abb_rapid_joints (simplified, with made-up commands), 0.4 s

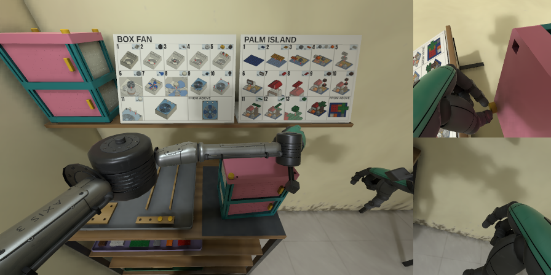R joints 83 124 -100 120 -107 37 -152, 301 -538 1001, 3 7 -100, 93 -37 0, 49, tips 15 3 125, 15 90 125, 6 43 74, -10 40 66, -21 39 60. L joints 82 -16 -92 75 21 -54 8, 471 -314 1092, 81 3 -58, -7 100 -5, 0, tips 15 -36 125, 16 -57 125, 6 -44 74, -10 -40 66, -21 -39 60. Torso joints 354. Base. Head -6 36. Camera 101 -9 1425, 79 -9 -61, -11 -99 0
T_ROB_R: MoveAbsJ [83.3,123.7,-99.8,120.3,-107.4,37.4,-152.1], v10, fine, tool0;
T_ROB_R: g_MoveTo 48.8;
T_ROB_R: Set_thumb [15.0,3.1,124.8];
T_ROB_R: Set_index [15.1,90.4,125.1];
T_ROB_R: Set_middle [6.4,43.4,74.3];
T_ROB_R: Set_ring [-10.1,40.2,66.1];
T_ROB_R: Set_little [-21.3,38.6,59.8];
T_ROB_L: MoveAbsJ [81.7,-15.7,-92.0,74.5,21.2,-54.4,8.0], v10, fine, tool0;
T_ROB_L: g_MoveTo 0.0;
T_ROB_L: Set_thumb [14.6,-36.4,124.6];
T_ROB_L: Set_index [16.2,-56.9,125.4];
T_ROB_L: Set_middle [6.2,-43.7,74.2];
T_ROB_L: Set_ring [-9.8,-40.2,65.9];
T_ROB_L: Set_little [-20.7,-39.2,59.7];
Set_torso [353.8];
Set_base [0.0,0.0,0.0];
Set_head [-6.1,36.0];

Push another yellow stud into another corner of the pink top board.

T_ROB_R: MoveAbsJ [83.3,123.6,-99.8,120.2,-107.4,37.4,-152.1], v10, fine, tool0;
T_ROB_R: g_MoveTo 48.5;
T_ROB_R: Set_thumb [14.8,3.1,124.8];
T_ROB_R: Set_index [15.0,90.4,125.1];
T_ROB_R: Set_middle [6.5,43.4,74.4];
T_ROB_R: Set_ring [-10.2,40.3,66.1];
T_ROB_R: Set_little [-21.2,38.6,59.8];
T_ROB_L: MoveAbsJ [81.2,-15.8,-92.4,74.2,20.7,-54.0,8.3], v20, fine, tool0;
T_ROB_L: g_MoveTo 0.2;
T_ROB_L: Set_thumb [15.0,-37.5,124.6];
T_ROB_L: Set_index [16.4,-57.0,126.0];
T_ROB_L: Set_middle [6.9,-43.7,74.3];
T_ROB_L: Set_ring [-9.8,-40.1,65.3];
T_ROB_L: Set_little [-20.5,-39.2,59.8];
